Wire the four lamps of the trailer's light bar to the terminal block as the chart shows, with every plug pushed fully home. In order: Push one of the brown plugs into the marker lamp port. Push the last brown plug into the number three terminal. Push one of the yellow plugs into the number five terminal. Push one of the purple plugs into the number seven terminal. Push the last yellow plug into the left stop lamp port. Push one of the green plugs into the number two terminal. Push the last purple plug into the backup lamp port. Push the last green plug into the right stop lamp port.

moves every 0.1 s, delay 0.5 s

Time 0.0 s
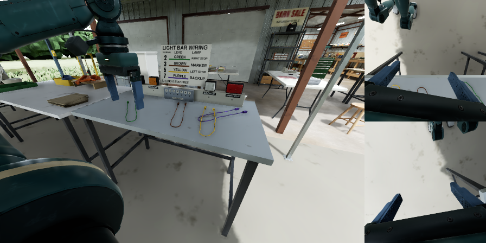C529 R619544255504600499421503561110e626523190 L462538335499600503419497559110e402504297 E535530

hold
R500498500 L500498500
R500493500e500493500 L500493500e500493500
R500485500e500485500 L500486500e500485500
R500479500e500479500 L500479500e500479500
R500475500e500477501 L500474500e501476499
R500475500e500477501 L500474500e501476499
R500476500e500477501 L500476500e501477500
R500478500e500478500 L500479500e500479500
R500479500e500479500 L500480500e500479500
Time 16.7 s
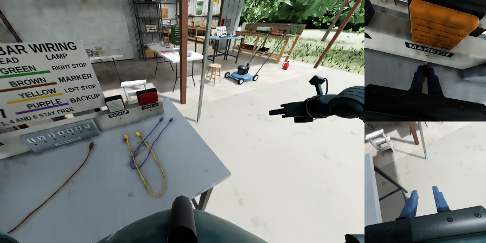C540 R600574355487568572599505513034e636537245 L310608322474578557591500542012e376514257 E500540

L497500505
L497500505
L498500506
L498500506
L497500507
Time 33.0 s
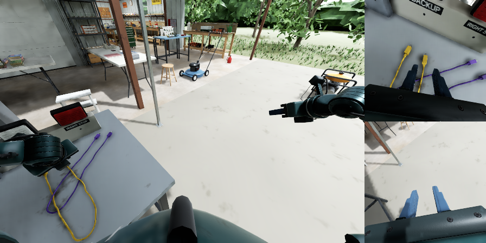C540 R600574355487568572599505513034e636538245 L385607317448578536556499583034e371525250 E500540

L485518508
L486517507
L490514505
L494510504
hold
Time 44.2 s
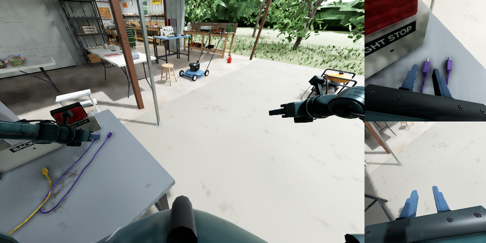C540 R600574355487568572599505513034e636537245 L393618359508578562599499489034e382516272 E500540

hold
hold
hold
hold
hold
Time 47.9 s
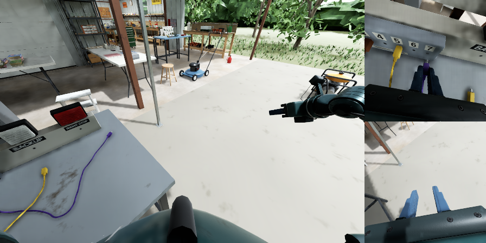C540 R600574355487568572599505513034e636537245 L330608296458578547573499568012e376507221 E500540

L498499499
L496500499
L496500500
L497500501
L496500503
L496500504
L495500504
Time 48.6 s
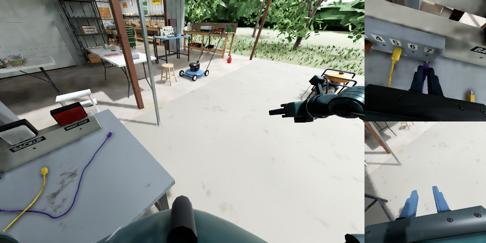C540 R600574355487568572599505513034e636537245 L330608296458578546573499568012e376508222 E500540

L495500504
L496500504
L495500505
L493500505
L492499504
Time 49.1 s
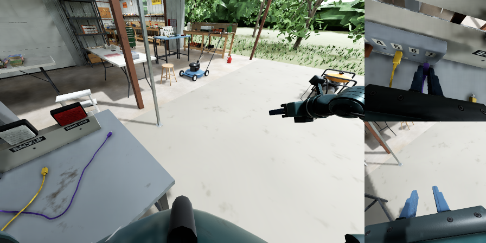C540 R600574355487568572599505513034e636537245 L328608297458578546573499568012e375508224 E500540

L491499505
L490499506
L490499506
L499501500500500500500
hold
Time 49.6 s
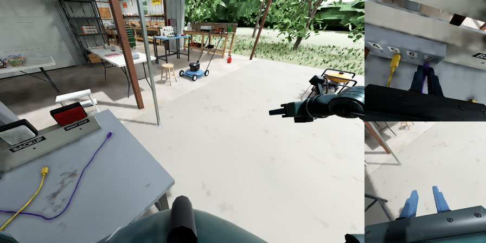C540 R600574355487568572599505513034e636537245 L327609299459578546574499568012e375508227 E500540

hold
hold
hold
hold
L500501500
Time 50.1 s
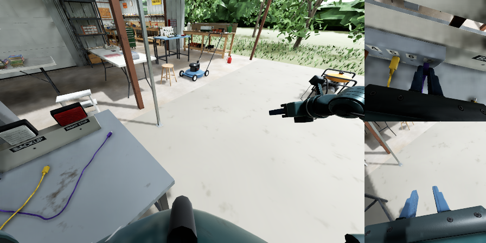C540 R600574355487568572599505513034e636537245 L326609300459579546574498568012e375507229 E500540

hold
hold
L500501500500500500515
L500501500500500500513
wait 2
L503495498
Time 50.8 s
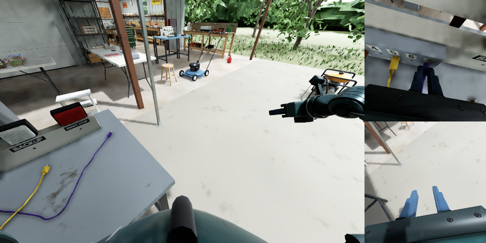C540 R600574355487568572599505513034e636537245 L326609300459578547574498568012e375507228 E500540

L509487494
L518482492500502500500
L529481492500505500500
L541484496500510500509
L550489502500516500500
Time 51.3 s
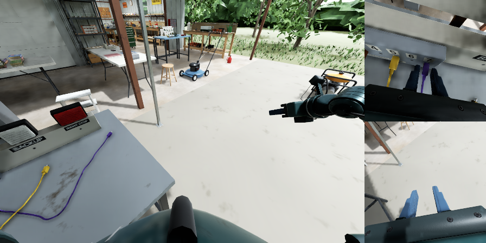C540 R600574355487568572599505513034e636537245 L326609300459578547574498568025e375508228 E500540

L555495506500519500500
L556499508500520500500
L551504510500517500500e497509489
L542511514500512500500e489519497
L528517517500507500500e485522507
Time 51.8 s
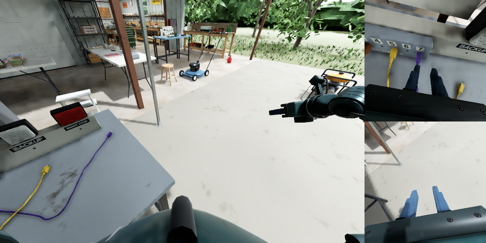C540 R600574355487568572599505513034e636537245 L338601297462578550579498562027e380499221 E500540

L512518517
L502513512
L499506505
hold
hold
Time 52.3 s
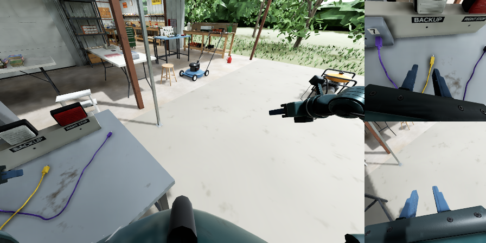C540 R600574355487568572599505513034e636537245 L366601302478578559594499535034e380502215 E500540

hold
L498504503
L497509507
L494515510501500500500
L493519513501499500500
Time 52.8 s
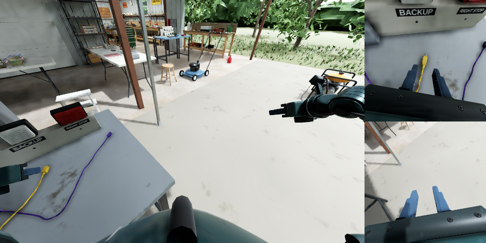C540 R600574355487568572599505513034e636537245 L369607307480578559594499533034e376508219 E500540

L493521514
L494520513
L495515510
L497509507
L499505504
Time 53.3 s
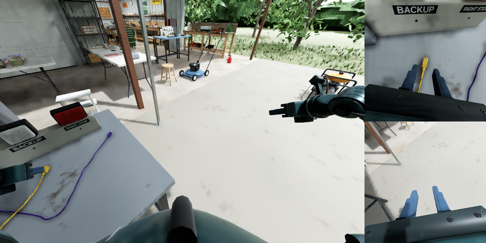C540 R600574355487568572599505513034e636537245 L367611310480578560594499533034e374512221 E500540

hold
hold
L500500500500500500466
hold
hold
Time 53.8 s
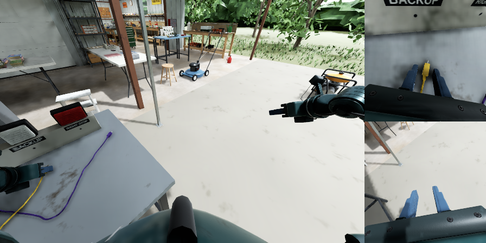C540 R600574355487568572599505513034e636537245 L365619315479578560594499534034e370522226 E500540

hold
hold
hold
hold
hold
L501491501
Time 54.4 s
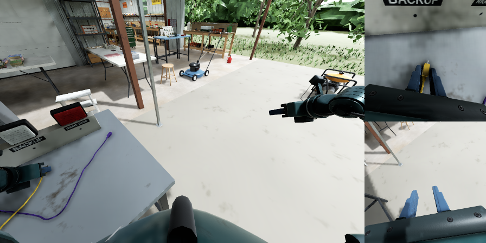C540 R600574355487568572599505513034e636537245 L365619316479577560594499534015e370522227 E500540

L501479501
L501465500
L500456499
L500452499e520455495
L501454500e524454499
L500463500e524461503
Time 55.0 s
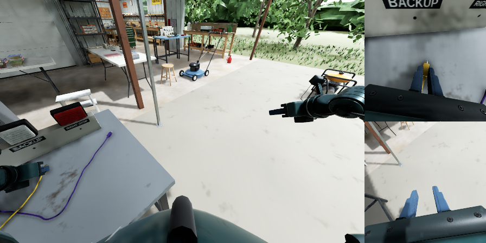C540 R600574355487568572599505513034e636537245 L365617316479577560594499534012e370521226 E500540

L500475500
L499487500
hold
hold
hold
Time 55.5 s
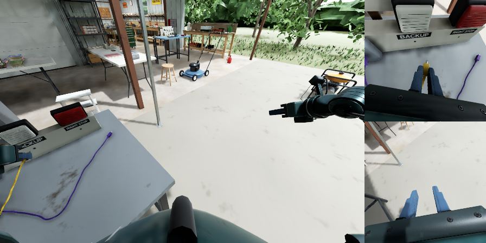C540 R600574355487568572599505513034e636537245 L365594315479577560594499534012e379501224 E500540

B499501501
B497504503
B494509506
B491514510
B489519514
B486523517
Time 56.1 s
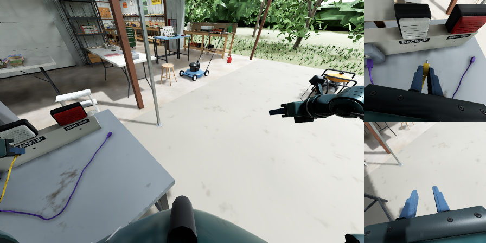C540 R600574355487568572599505513034e636537245 L365589315479577560594499534012e385493225 E500540

B483527519
B481530521
B479533523
B478535525
B477536526
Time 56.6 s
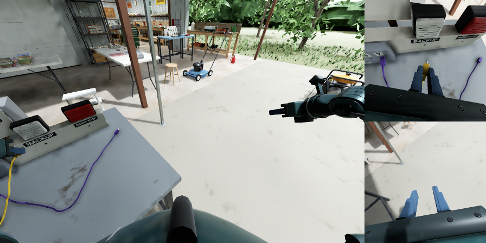C540 R600574355487568572599505513034e636537245 L365589315479577560594499534012e384493225 E500540

B476537527
B475537527
B476537527
B477536526
B478534525
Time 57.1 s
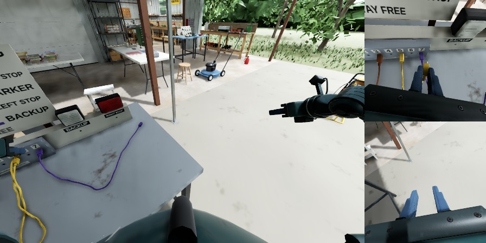C540 R600574355487568572599505513034e636537245 L365589315479577560594499534012e384493225 E500540

B480532523
B482529521
B483526519
B486522516
B489518513
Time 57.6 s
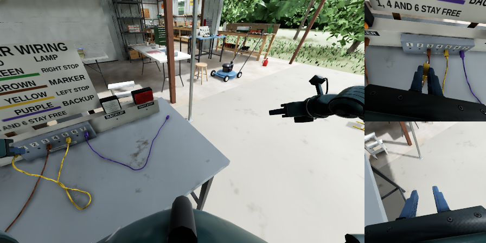C540 R600574355487568572599505513034e636537245 L365589315479577560594499534012e385493225 E500540

B492513510
B494508506
hold
hold
hold
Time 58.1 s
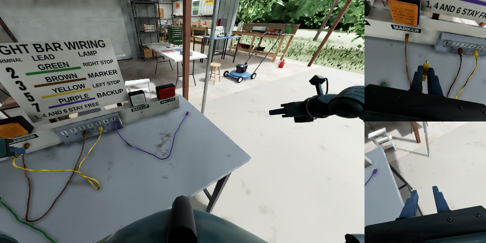C540 R600574355487568572599505513034e636537245 L365589315479577560594499534012e385493225 E500540

hold
hold
hold
hold
L489499499
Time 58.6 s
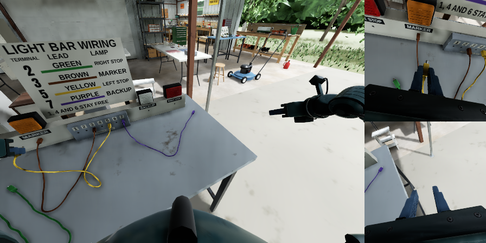C540 R600574355487568572599505513034e636537245 L365589315479577560594499534012e384493225 E500540

L476498497
L463498494500499500500
L453499492500497500500
L447503490500497500500
L445507489500497501500
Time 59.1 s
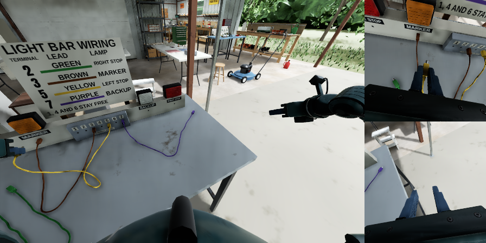C540 R600574355487568572599505513034e636537245 L365589315479577560594499534012e384493225 E500540

L445512490500497501500e489515523
L446516492500496500500
L449521495500496500500
L453525501500497501500
L461528512500498501500
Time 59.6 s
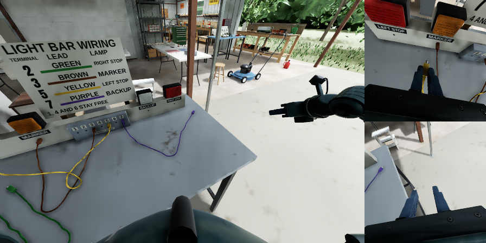C540 R600574355487568572599505513034e636537245 L342589312478578559593499537012e388488235 E500540

L471528522
L481521524
L487513520
L494505512501499500500
hold
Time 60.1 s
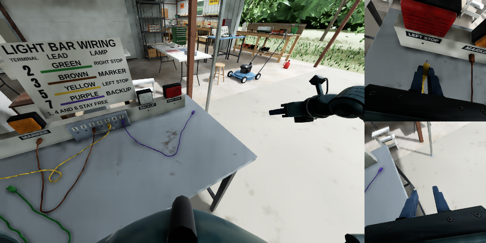C540 R600574355487568572599505513034e636537245 L315600310474578558591499542012e380501247 E500540

L500499502
hold
hold
hold
hold
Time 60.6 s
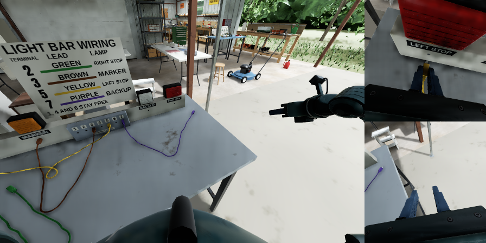C540 R600574355487568572599505513034e636537245 L307608319474578557590499543012e375516257 E500540

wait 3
L499501502
L498501503
L498501504
L499500505
L499500505
L498500504
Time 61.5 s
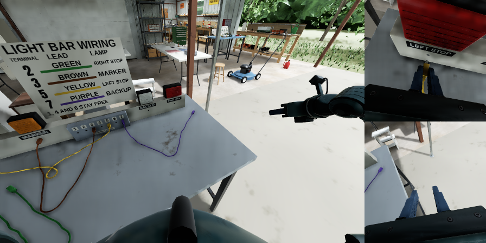C540 R600574355487568572599505513034e636537245 L307608319474577558590499543012e375516257 E500540

L497499504
L497500505
L498501505
L497501506
L497501506
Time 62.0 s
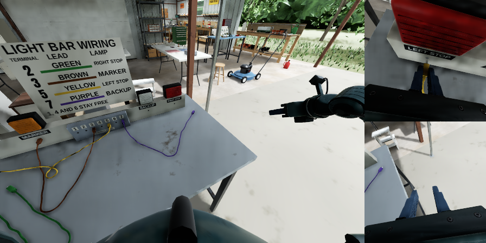C540 R600574355487568572599505513034e636537245 L306608322474577558590499543012e375518259 E500540

L496501507
L496501508
L495501509
L495502510
L499501501500500500500
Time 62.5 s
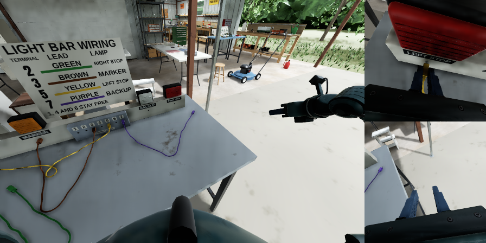C540 R600574355487568572599505513034e636537245 L304608324474578557590499543012e375520261 E500540

hold
L500501501
hold
hold
hold
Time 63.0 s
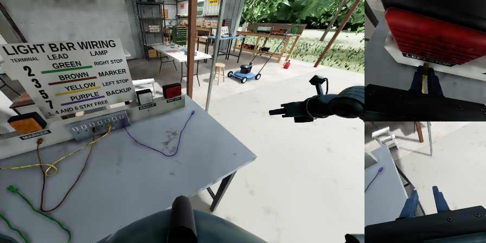C540 R600574355487568572599505513034e636538245 L304608325474578557590499543012e375522263 E500540

L500502501501500501500
L500502500
L500502500500500500500
hold
hold
L500502500500500500515
